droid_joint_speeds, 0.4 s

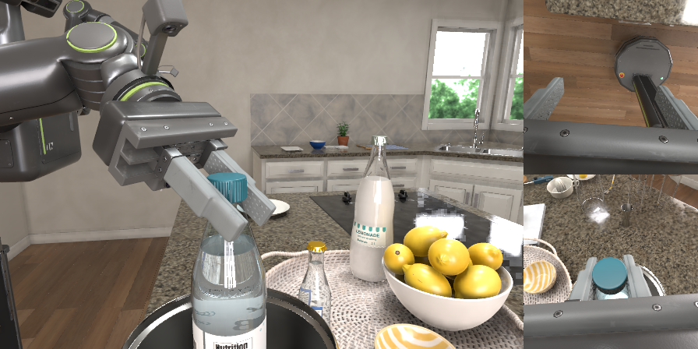R joints 12 82 100 -141 71 58, 542 -651 1225, 61 -55 -57, -67 -74 0, 30. L joints 8 145 135 140 -61 29, 311 318 1276, 0 0 -100, 0 -100 0, 110. Torso joints 823. Camera 519 -894 1308, 15 97 -21, 99 -15 0

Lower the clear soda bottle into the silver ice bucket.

[-0.11, -0.17, -0.01, -0.20, -0.09, 0.03, 1.00, 0.00, 0.00, 0.00, 0.00, 0.00, 0.00, 0.00, 0.000]
